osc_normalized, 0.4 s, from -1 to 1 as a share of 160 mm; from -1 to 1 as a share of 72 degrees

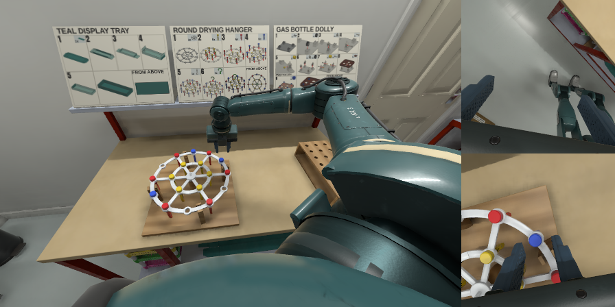R 511 -326 994, 18 -11 -98, -54 -84 0, 35. L 406 398 1162, 0 0 -100, 0 -100 0, 110. Base. Head -37 42. Camera 96 -51 1414, 59 -45 -67, -61 -79 0

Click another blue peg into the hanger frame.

[-0.326, -0.327, 0.264, -0.002, 0.006, -0.061, 0.36, 0.000, 0.000, 0.000, 0.000, 0.000, 0.000, -1.00, 0.000, 0.000, 0.000, 0.000, 0.000]
